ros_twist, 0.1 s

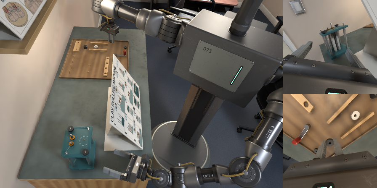R -88 -762 77, 0 -1 -100, 9 -100 1, 24. L 600 -183 121, 29 -96 0, -83 -25 -50, 110. Base. Camera 808 41 920, -56 -31 -77, -56 83 7

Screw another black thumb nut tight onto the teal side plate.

right_twist: {linear: {x: 0.116, y: 0.049, z: 0.102}, angular: {x: -0.02, y: 0.01, z: 0.74}}
right_gripper: {position: 0.000}
left_twist: {linear: {x: 0.000, y: 0.000, z: 0.000}, angular: {x: 0.00, y: 0.00, z: 0.00}}
left_gripper: {position: 0.110}
cmd_vel: {linear: {x: 0.000, y: 0.000}, angular: {z: 0.00}}
